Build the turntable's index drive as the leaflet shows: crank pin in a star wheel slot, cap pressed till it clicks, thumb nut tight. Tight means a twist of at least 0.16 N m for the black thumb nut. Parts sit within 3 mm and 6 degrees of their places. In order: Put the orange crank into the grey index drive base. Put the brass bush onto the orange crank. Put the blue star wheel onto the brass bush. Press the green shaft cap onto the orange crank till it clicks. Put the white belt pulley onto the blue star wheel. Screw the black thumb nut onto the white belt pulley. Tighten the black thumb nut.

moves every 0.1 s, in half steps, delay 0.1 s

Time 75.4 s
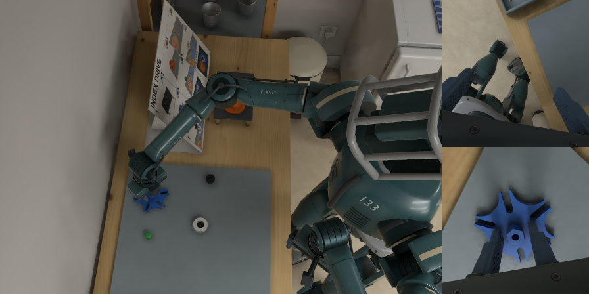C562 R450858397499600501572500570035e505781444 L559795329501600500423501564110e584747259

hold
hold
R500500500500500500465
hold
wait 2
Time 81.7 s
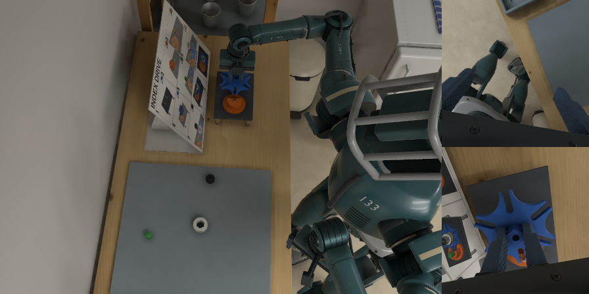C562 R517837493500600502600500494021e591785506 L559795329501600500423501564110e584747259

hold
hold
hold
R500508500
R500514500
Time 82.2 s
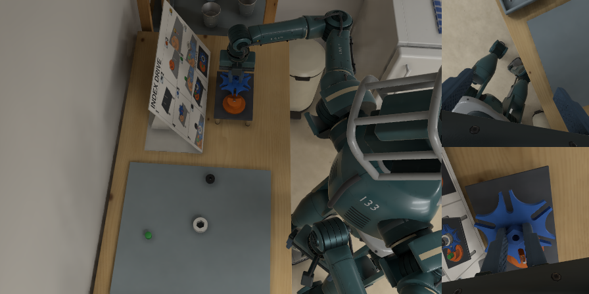C562 R517838493500600502600500494021e591785506 L559795329501600500423501564110e584747259

R500518500
R500518500e500508498
R502526500
R502532500
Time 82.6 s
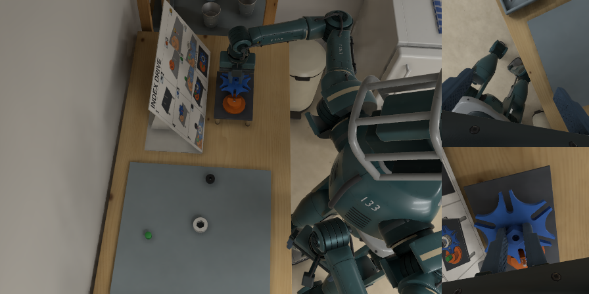C562 R517839493499600502600501494021e591785506 L559795329500600500423500564110e584747259

R500522502
hold
hold
hold
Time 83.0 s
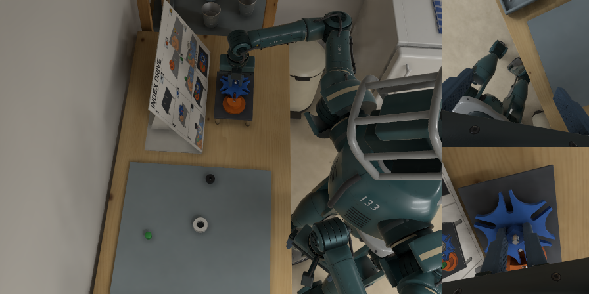C562 R517843493500600502600500494021e591786505 L559795329501600500423501564110e584747259

R500504500
R500510500
R500514500
R502512500
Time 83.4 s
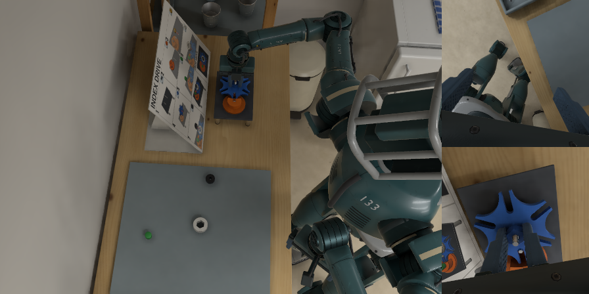C562 R517845493500600502600500494021e591786505 L559795329501600500423501564110e584747259

R502508500
hold
hold
R502504500500502498506
R502502500500502498515
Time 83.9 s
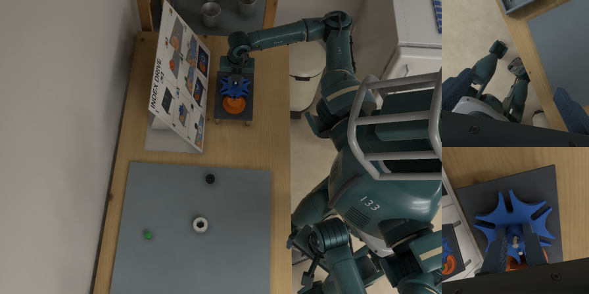C562 R517845493500600502600501494021e591786505 L559795329501600500423501564110e584747259

hold
R500498500
hold
hold
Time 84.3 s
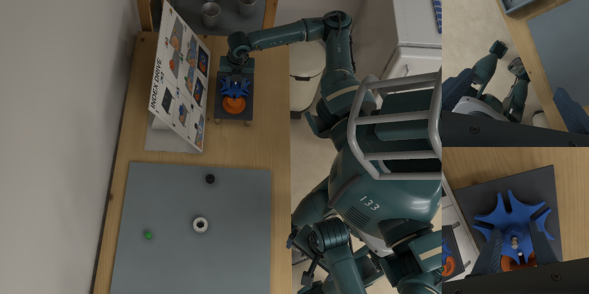C562 R517845493500600502600500493036e591785506 L559795329501600500423501564110e584747259

hold
R498482500
R498464498500498500505
R497450486e496502502
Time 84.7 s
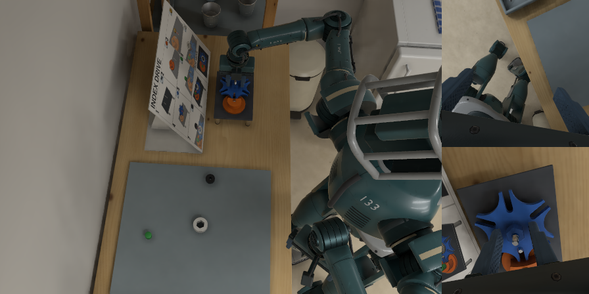C562 R517843493500600502600500493037e591785506 L559795329501600500423501564110e584747259

R495450467500494500497
R491464443500490500500
R489482421498488500500
R490494411498488500500e459494504
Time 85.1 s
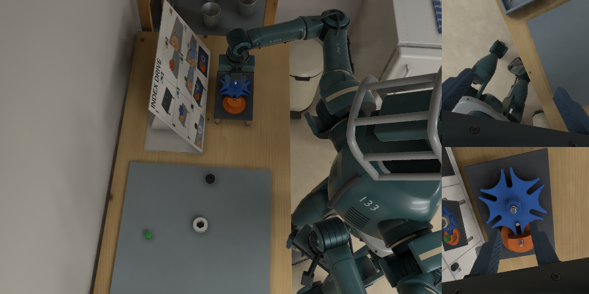C562 R516834484500600502600500498038e588785506 L559795329501600500423501564110e584747259

R491494409500488500500
R489494409500486500500
R489498409500486500500
R486500410498484500500
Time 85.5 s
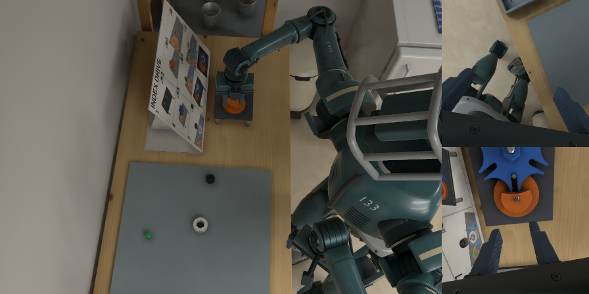C562 R514833465500600502600500508038e578782507 L559795329501600500423501564110e584747259

R486502412498484500500
R486502412498484500500
R486502412500486500500
R484500412500486500500
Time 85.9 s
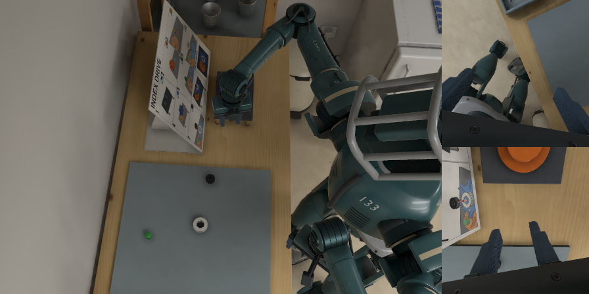C562 R511833447500600501598500519038e561778505 L559795329501600500423501564110e584747259

R482502412500484500500
R474504413498484500500e406468455 Le500498500
R468506415498484500500
R462504418500486502500
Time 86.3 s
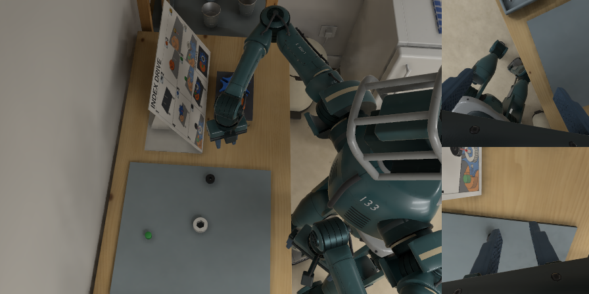C562 R507834428500600502596499529038e542772496 L559795329501600500423501564110e584747259

R461506420500484500500
R457506420498484500500
R455508419498484500500
R455510421500484502500
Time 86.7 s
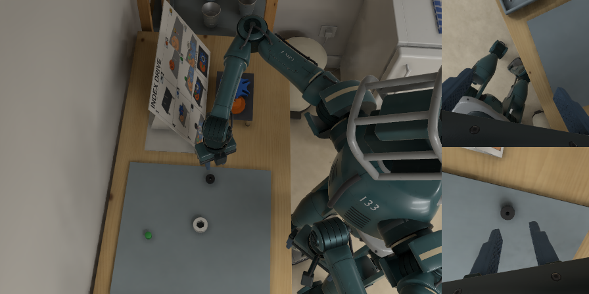C562 R499835411500600502592499540038e525767482 L559795329501600500423501564110e584747259

R453510427500484502500
R446512433498484500500
R438514436498486500500
R433516439500486502500e463502426
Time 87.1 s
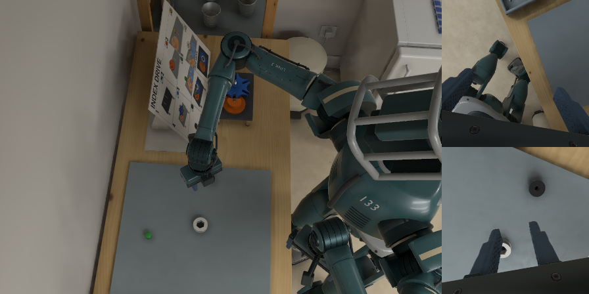C562 R489838396500600501587499550038e513767467 L559795329501600500423501564110e584747259

R433516439500484502500
R433514439500484502500
R431518441500484500500
R429518443498486502500
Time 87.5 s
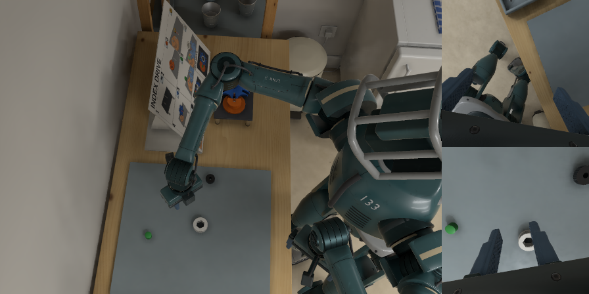C562 R475841383500600502581499559038e506768451 L559795329501600500423501564110e584746259

R431520447498486502500
R428522449500488502500
R428524453500490502500
R438522460500490502500
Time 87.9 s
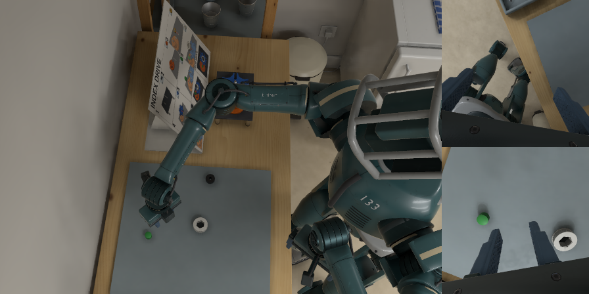C562 R461845371500600501575500567038e503773433 L559795329501600500423501564110e584746259

R449518469500492502500
R464512478
R477508488500498502500
R488504497
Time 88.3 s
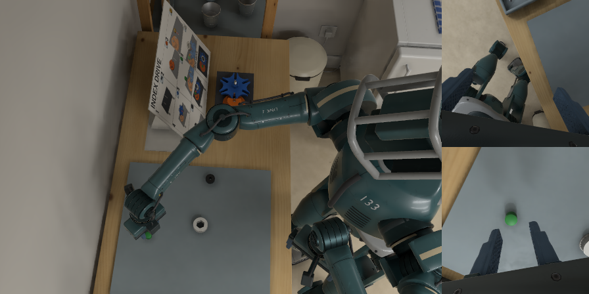C562 R452849365499600501572500570038e504779417 L559795329501600500423501564110e584746259

hold
hold
hold
R498506500500500500503
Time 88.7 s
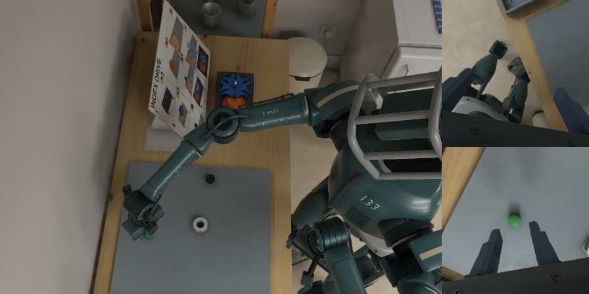C562 R451849365499600501571500570038e505779415 L559795329501600500423501564110e584746259

R498514500500500500497
R498522500
R500526500500500500493
R500530500
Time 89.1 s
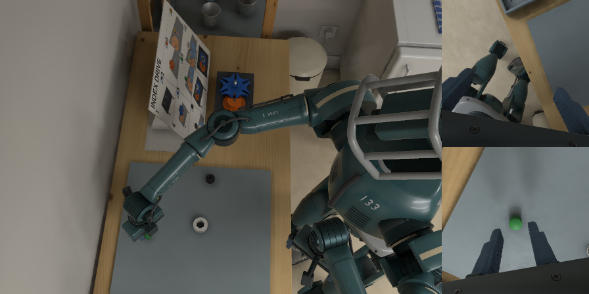C562 R450852364499600501571500570033e505781414 L559795329501600500423501564110e584746259

R500530500
R498524500
R500520500
R502514500
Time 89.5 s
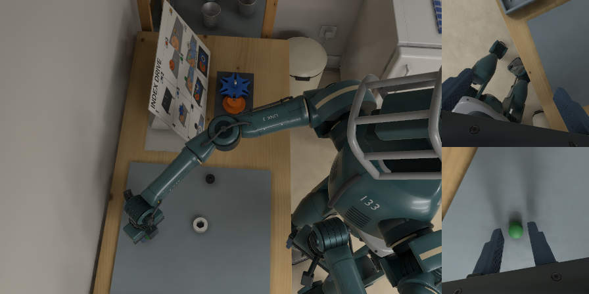C562 R450858364499600501571500570033e506784412 L559795329501600500423501564110e584746259

R502508500500500500503
R500504500
R500502500500500500496
hold
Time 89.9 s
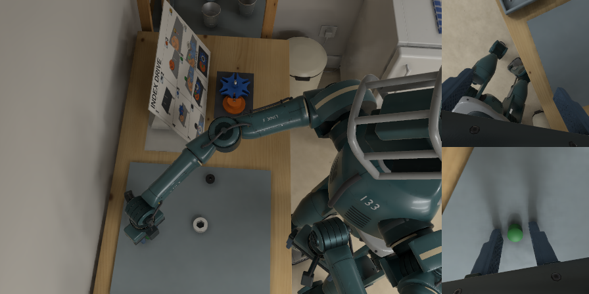C562 R450860365499600501571500570036e506786411 L559795329501600500423501564110e584746259

hold
hold
hold
R500500500500500500468
hold
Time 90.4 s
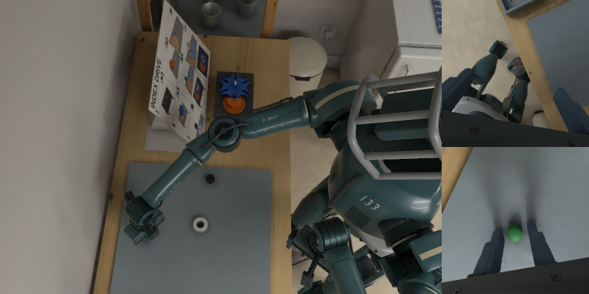C562 R451860364499600501571500570028e506786411 L559795329501600500423501564110e584746259

hold
hold
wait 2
R502482502
R506464505500502500500
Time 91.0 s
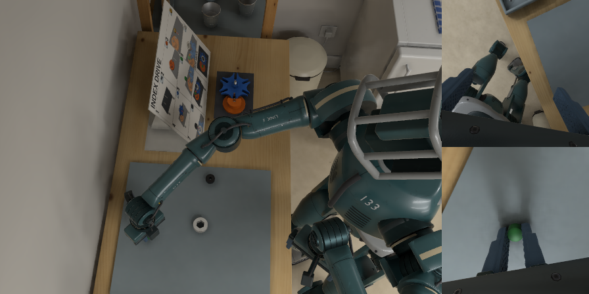C562 R451860364499600501571500570019e506786411 L559795329501600500423501564110e584746259

R519448512500506500500
R538446522500508500500
R551450533500510500500
R561458540500512498500e498454584 Le502500500
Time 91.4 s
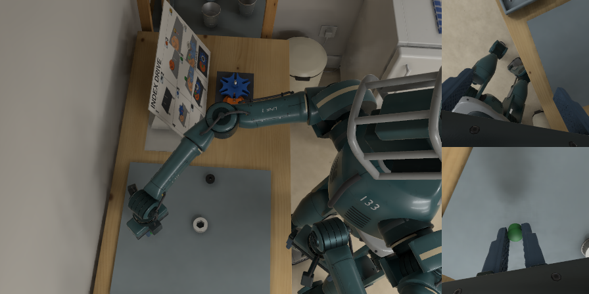C562 R455851367498600501573501568019e504779421 L559795329501600500423501564110e584746259

R566462540500512498500
R568466541500512498500
R568474549500514498500
R565482558500514498500
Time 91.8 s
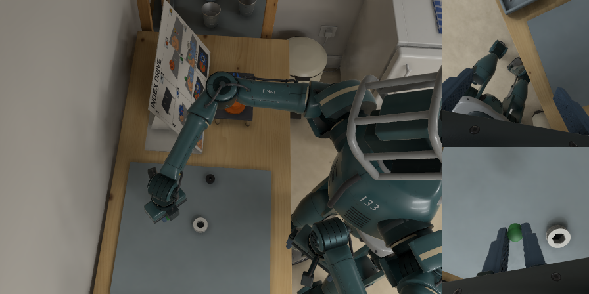C562 R468842375498600501579501562019e504770439 L559795329501600500423501564110e584746259

R563486560500514498500
R561488558500514498500
R561486558500516498500
R563486560502516498500
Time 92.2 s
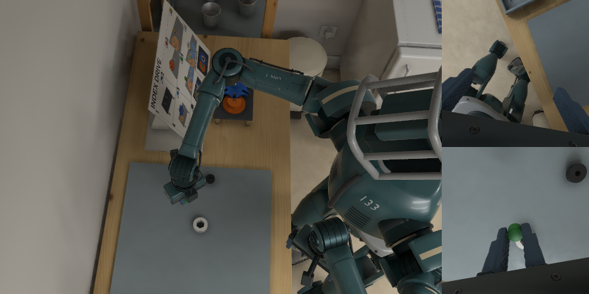C562 R480839388499600501585501553019e508767455 L559795329501600500423501564110e584746259

R562486562502514498500
R560488564500514500500
R552490567500516500500
R543494572500516498500
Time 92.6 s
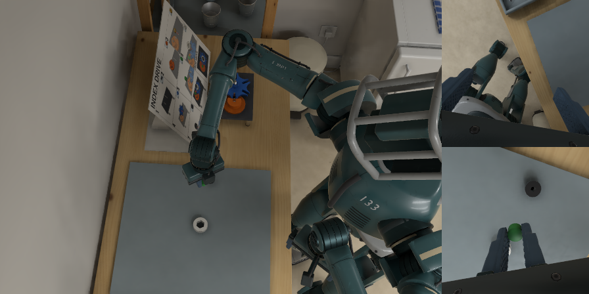C562 R493836401499600501590501544019e515766470 L559795329501600500423501564110e584746259

R537496578500516498500
R537496580500516500500
R541498578502516500500
R541500576502516498500
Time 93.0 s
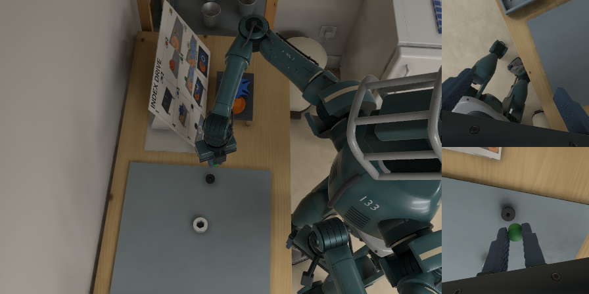C562 R501835417499600501594501533019e528769486 L559795329501600500423501564110e584746259

R537500578500518498500
R533498579500518500500
R524500581500516500500
R518502582502516500500
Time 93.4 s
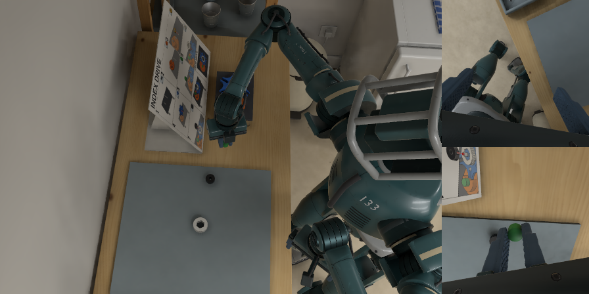C562 R509835433499600501598500521019e545773498 L559795329501600500423501564110e584746259

R516504584502518498500e586530526
R516502584502518498500
R516502584500518500500
R516502584500518500500
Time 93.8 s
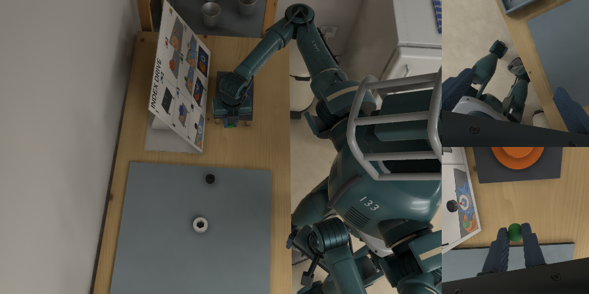C562 R512835450500600501600500509019e563779505 L559795329501600500423501564110e584747259

R514502584500516500500e576522505
R514504582502514500500
R512508569502510500500
R509510557502508500500
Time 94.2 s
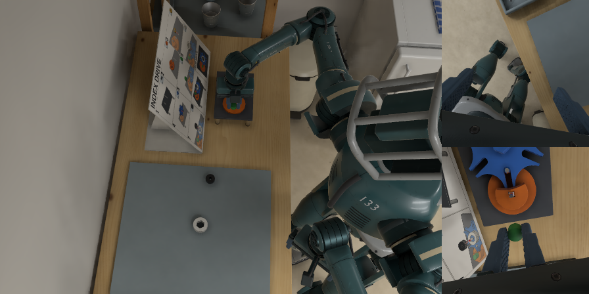C562 R515835468500600501600500497019e579783506 L559795329501600500423501564110e584747259

R505514537e522508498
R502516518
R499510506
hold
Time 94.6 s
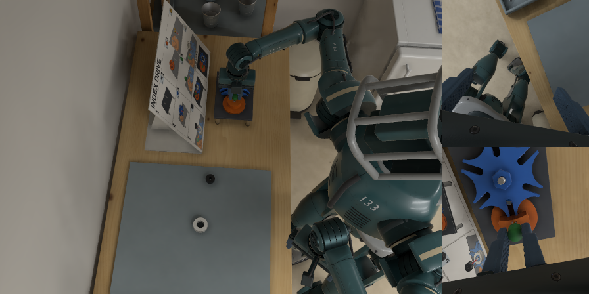C562 R516838476500600501600500494019e585785506 L559795329501600500423501564110e584747259

hold
R500502500
R500506500
R498508500
R498508500
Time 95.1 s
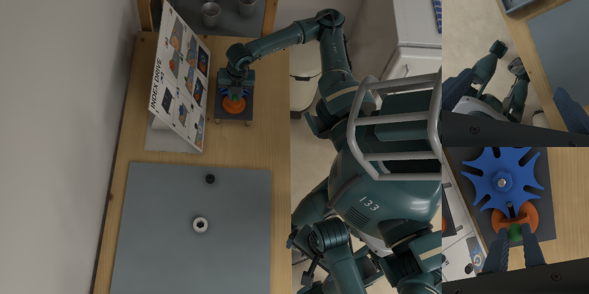C562 R516839476500600502600500494019e585784506 L559795329501600500423501564110e584747259

R500508500
R500508500
hold
hold
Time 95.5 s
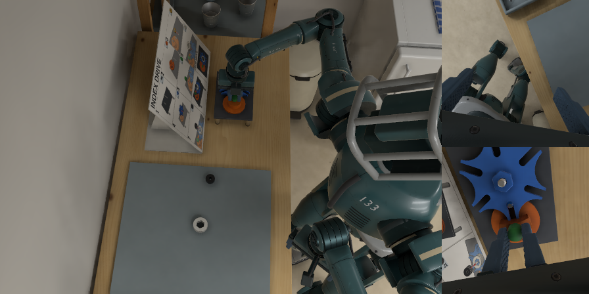C562 R516841476500600502600500494019e585784506 L559795329501600500423501564110e584747259

hold
R500502500
R500506500
R500506500
R500506500
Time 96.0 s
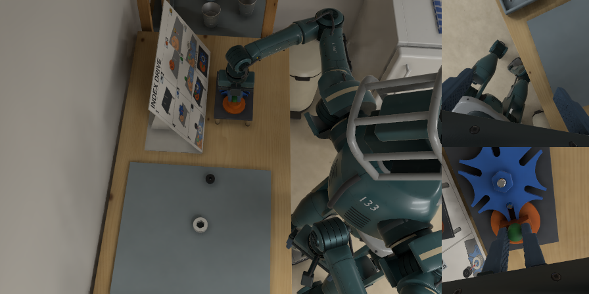C562 R516841476500600502600500494019e584784506 L559795329501600500423501564110e584747259

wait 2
R500510500
R500512502
R500514502
R500516502
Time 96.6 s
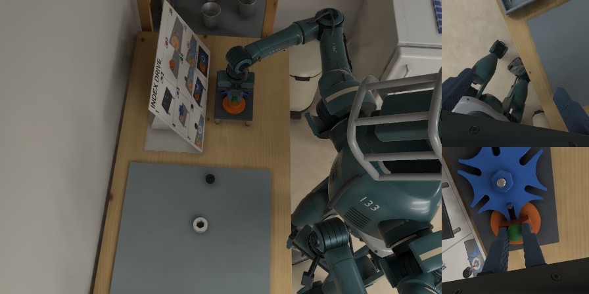C562 R516842476499600502600501494019e584784506 L559795329501600500423501564110e584747259

hold
hold
R500520502
R500524502
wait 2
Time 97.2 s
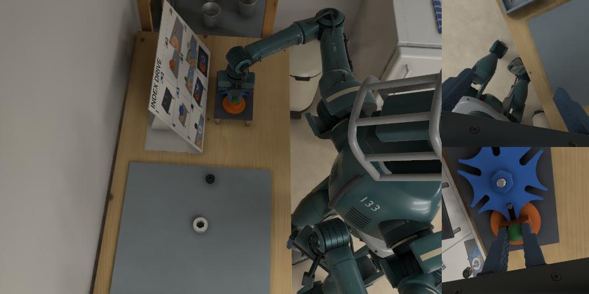C562 R516842476499600502600501494019e584784506 L559795329500600500423500564110e584747259

hold
R500516502
R500510502
R500506502
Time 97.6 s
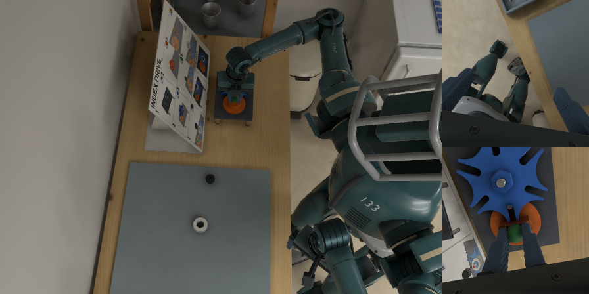C562 R516842476499600502600501494018e584784506 L559795329500600500423500564110e584747259

R500502502
R500498502e500506498
R500494502
hold
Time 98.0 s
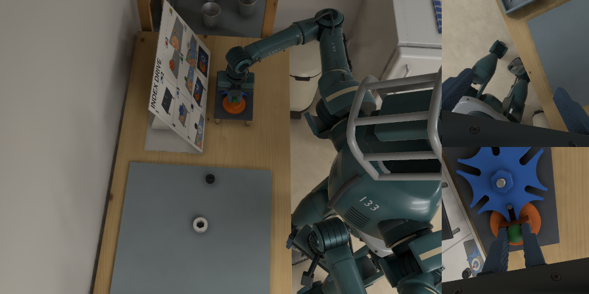C562 R516842476500600502600500494018e585784506 L559795329501600500423501564110e584747259

hold
hold
hold
R500492500
R500484500
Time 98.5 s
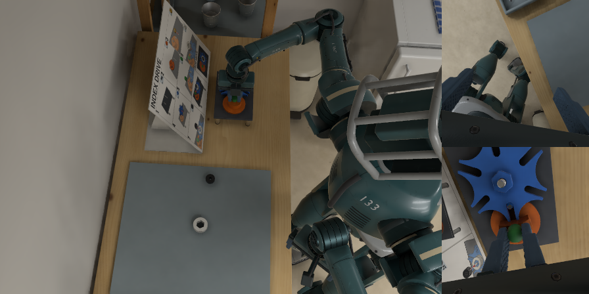C562 R516842476500600502600500494018e585785506 L559795329501600500423501564110e584746259

R502480500
R502482500
hold
hold
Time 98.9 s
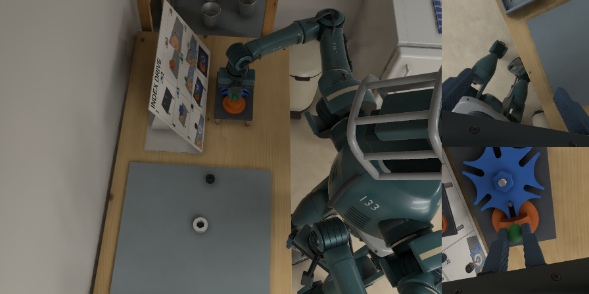C562 R516838476500600502600501494018e585784506 L559795329501600500423501564110e584746259

R500500500
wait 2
R500504500
R500508500
R498510500
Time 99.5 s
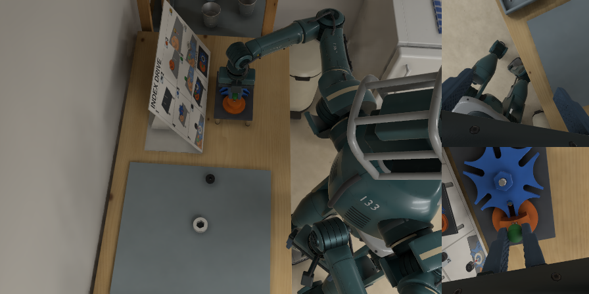C562 R516838476500600502600500494018e585784506 L559795329501600500423501564110e584746259

R498508500
R500508500
R500510500
R500510500
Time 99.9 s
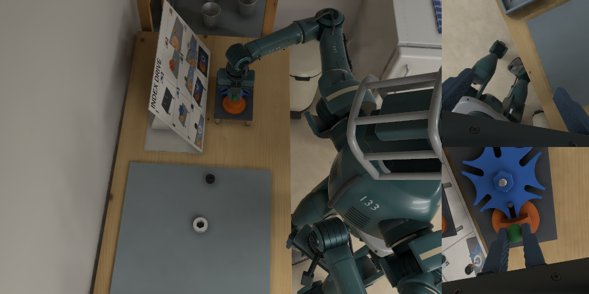C562 R516839476500600502600500494018e585784506 L559795329501600500423501564110e584746259

R500508500
R500506500
hold
hold
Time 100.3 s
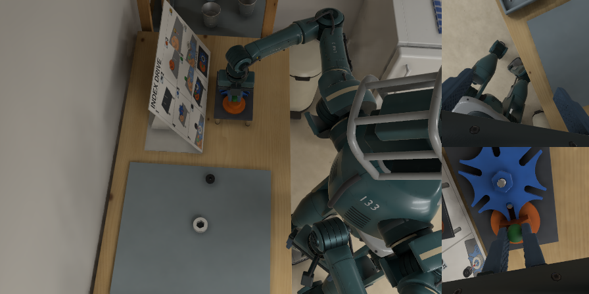C562 R516841476500600502600500494018e585784506 L559795329501600500423501564110e584746259

hold
R500502500
R500506500
R500508500
R500508502
